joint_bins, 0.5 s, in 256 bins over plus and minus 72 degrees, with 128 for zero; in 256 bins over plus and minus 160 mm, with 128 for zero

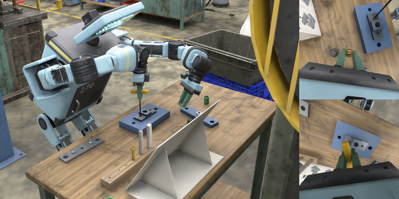R joints 143 15 -96 106 -68 84 59, 408 -4 164, 0 1 -100, -50 87 0, 15. L joints 120 27 -83 70 115 -90 -76, 574 109 119, -24 -41 -88, -87 50 0, 22. Torso joints 379. Base. Camera 1330 -1248 940, -51 73 -46, 82 57 -1

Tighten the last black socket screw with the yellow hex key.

140 126 116 128 138 117 224 0 128 128 128 128 128 128 128 1 127 128 128 128
